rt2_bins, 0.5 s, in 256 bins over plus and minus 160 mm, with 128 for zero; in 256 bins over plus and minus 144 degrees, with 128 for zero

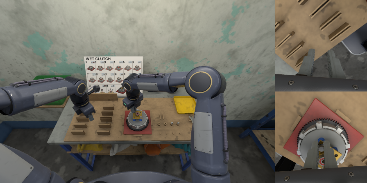R 489 17 113, 0 0 -100, 65 -76 0, 9. L 413 246 164, 0 0 -100, -71 -70 0, 24. Base. Camera 54 0 723, 70 -1 -72, -1 -100 0

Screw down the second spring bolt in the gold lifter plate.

0 129 123 129 128 128 84 202 128 128 128 128 128 128 200 128 128 128
